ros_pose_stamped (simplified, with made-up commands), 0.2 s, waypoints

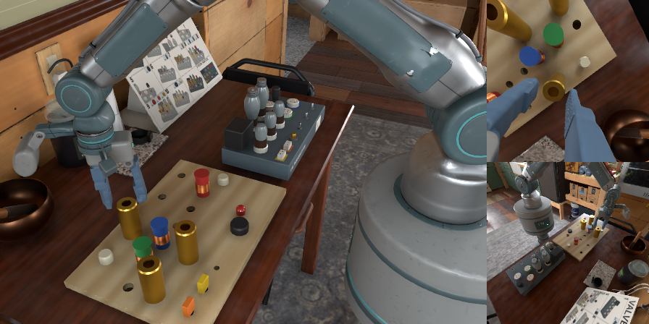R 573 332 121, 0 0 -100, 67 74 0, 50. Camera -32 693 696, 48 -64 -59, -80 -60 0
pose: {position: {x: 0.5730, y: 0.3325, z: 0.1213}, orientation: {x: 0.360, y: 0.933, z: 0.001, w: 0.002}}
gripper: {position: 0.0499}

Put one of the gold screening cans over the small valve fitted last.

pose: {position: {x: 0.5729, y: 0.3313, z: 0.1206}, orientation: {x: 0.360, y: 0.933, z: 0.001, w: 0.002}}
